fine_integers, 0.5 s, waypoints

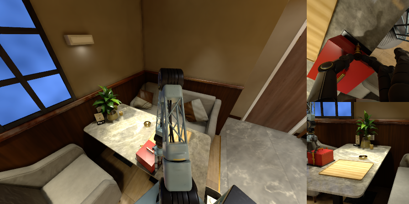R 384 -193 161, 1 0 -100, -79 61 0, 20, tips 0 -23 175, 30 108 169, 0 20 178, -30 108 169. Base. Camera 12 150 1090, 67 -50 -55, -60 -80 0
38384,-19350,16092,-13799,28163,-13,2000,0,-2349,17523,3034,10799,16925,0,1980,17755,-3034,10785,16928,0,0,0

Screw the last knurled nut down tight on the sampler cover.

38187,-19450,15981,-13551,28315,62,2649,0,-2785,17559,3034,11363,16551,0,2345,17787,-3034,11353,16551,-5,-5,-4
